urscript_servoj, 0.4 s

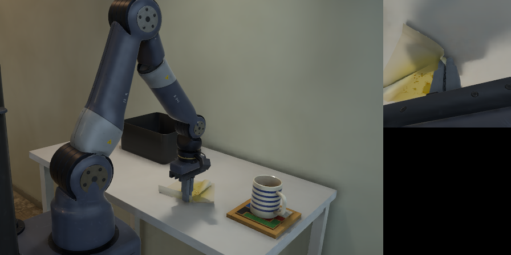R joints 7 28 114 0 38 83, 385 -43 17, 0 -1 -100, -100 1 0, 2. Torso joints 531. Base. Camera -377 -680 534, 74 61 -29, 65 -76 5
servoj([0.1295, 0.4825, 1.9895, -0.0083, 0.6678, 1.4560])
rq_move(251)
set_torso([0.531])
set_base([0.000, 0.000, 0.0000])

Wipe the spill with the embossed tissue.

servoj([0.1552, 0.4782, 1.9993, -0.0099, 0.6624, 1.4323])
rq_move(255)
set_base([0.000, 0.000, 0.0006])
